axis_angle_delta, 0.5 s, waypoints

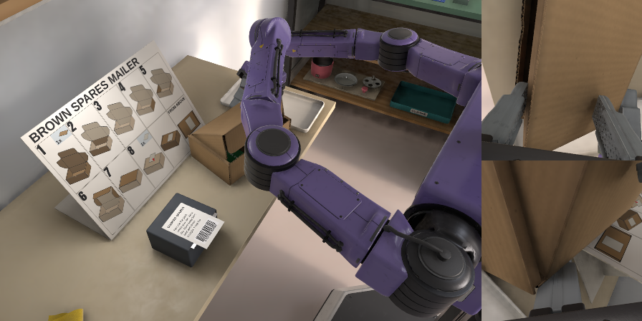R 680 -96 63, 10 79 -61, 7 60 79, 0. L 568 -66 135, 10 -2 -99, 99 -12 10, 71. Base. Camera 112 608 794, 42 -54 -73, -80 -60 -2

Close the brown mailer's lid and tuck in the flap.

right position: -0.1 0.1 -0.1; rotation: 0.85 0.35 0.40 0.1
left position: -1.1 0.2 -2.6; rotation: -0.16 -0.99 0.01 10.8; gripper: 7.0
base: 0.0 0.0 0.0
